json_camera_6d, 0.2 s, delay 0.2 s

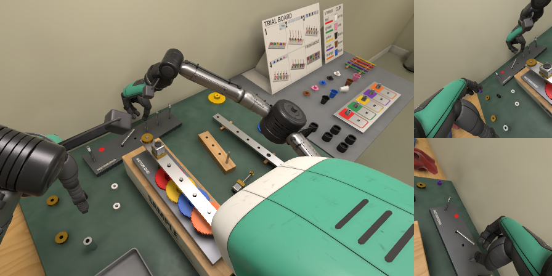R -216 -71 720, -12 68 72, -96 -26 9, 15, tips 14 26 124, 20 58 126, 3 53 125, -10 40 66, -22 40 59. L -240 75 406, -8 66 75, 62 62 -48, 96, tips 15 12 123, 21 -106 124, 4 -106 125, -13 -107 122, -28 -104 102. Base. Camera 621, 8 -66 -75
{"right": {"position": [-0.216, -0.071, 0.720], "rotation": [-0.248, 0.684, -0.686, -0.961, -0.260, 0.089], "gripper": 0.015, "thumb": [0.014, 0.026, 0.124], "index": [0.020, 0.058, 0.126], "middle": [0.003, 0.053, 0.125], "ring": [-0.010, 0.040, 0.066], "little": [-0.022, 0.040, 0.059]}, "left": {"position": [-0.240, 0.075, 0.406], "rotation": [0.778, -0.429, 0.459, 0.623, 0.620, -0.476], "gripper": 0.096, "thumb": [0.015, 0.012, 0.123], "index": [0.021, -0.106, 0.124], "middle": [0.004, -0.106, 0.125], "ring": [-0.013, -0.107, 0.122], "little": [-0.028, -0.104, 0.102]}, "base": [0.000, 0.000, 0.000]}

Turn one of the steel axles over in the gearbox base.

{"right": {"position": [-0.250, -0.056, 0.700], "rotation": [-0.275, 0.702, -0.657, -0.958, -0.262, 0.121], "gripper": 0.014, "thumb": [0.014, 0.026, 0.124], "index": [0.020, 0.058, 0.126], "middle": [0.003, 0.052, 0.125], "ring": [-0.010, 0.040, 0.066], "little": [-0.021, 0.040, 0.059]}, "left": {"position": [-0.241, 0.075, 0.406], "rotation": [0.778, -0.429, 0.459, 0.623, 0.620, -0.476], "gripper": 0.096, "thumb": [0.015, 0.012, 0.123], "index": [0.021, -0.106, 0.124], "middle": [0.004, -0.106, 0.125], "ring": [-0.013, -0.107, 0.122], "little": [-0.028, -0.104, 0.102]}, "base": [0.000, 0.000, 0.000]}
